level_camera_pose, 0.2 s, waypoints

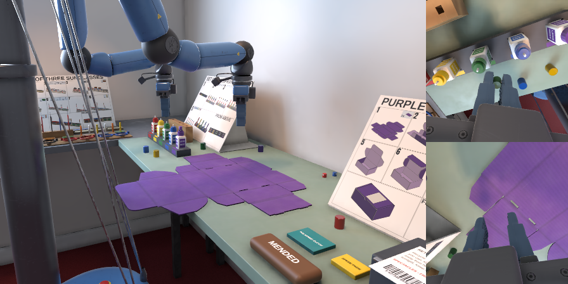R 93 220 1169, 0 100 0, -14 0 -99, 30. L -188 227 1390, 1 100 -1, -6 0 -100, 12. Base. Camera 366, 0 24 97, 100 1 0
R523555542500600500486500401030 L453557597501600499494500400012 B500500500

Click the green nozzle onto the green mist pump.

L452557604500600500497500400000
